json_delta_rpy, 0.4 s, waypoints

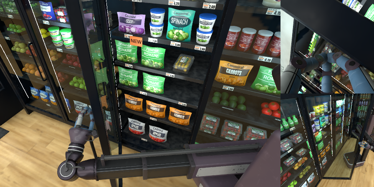R 461 597 447, 83 -44 35, 31 -16 -94, 0, tips 0 -6 146, 4 3 147, -5 2 147. Camera -148 575 999, 72 -27 -63, -36 -93 -1

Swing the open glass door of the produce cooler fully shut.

{"arm": {"position": {"x": -24.7, "y": -120.7, "z": 1.6}, "rotation": {"roll": -0.7, "pitch": -0.8, "yaw": -8.0}, "grip": 0.32, "thumb": {"thumb_x": 0.0, "thumb_y": 27.4, "thumb_z": -20.7}, "index": {"index_x": -35.6, "index_y": -20.6, "index_z": -36.2}, "middle": {"middle_x": 36.3, "middle_y": -20.3, "middle_z": -36.4}}}
